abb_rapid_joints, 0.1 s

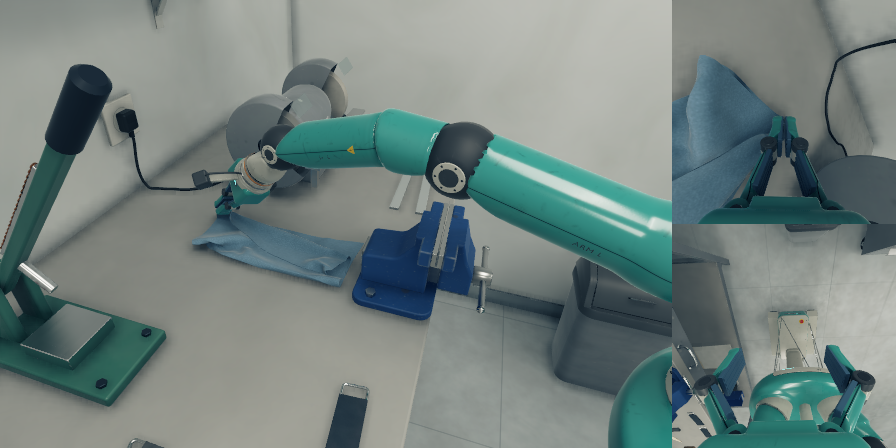R joints -38 49 57 -16 87 41, 500 76 1130, 0 0 -100, 0 -100 0, 96. L joints 75 53 37 -6 28 63, 247 944 940, 18 66 -73, 62 50 60, 2. Torso joints 583. Camera -375 518 1418, 78 24 -58, 31 -95 2
T_ROB_R: MoveAbsJ [-38.2,48.9,56.6,-15.6,87.3,40.7], vmax, fine, tool0;
T_ROB_R: g_MoveTo 96.0;
T_ROB_L: MoveAbsJ [75.3,52.6,37.3,-6.3,27.5,63.2], vmax, fine, tool0;
T_ROB_L: g_MoveTo 1.8;
Set_torso [583.5];

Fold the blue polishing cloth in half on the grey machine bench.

T_ROB_L: MoveAbsJ [75.4,53.5,36.9,-6.1,27.1,64.2], vmax, fine, tool0;
T_ROB_L: g_MoveTo 0.0;
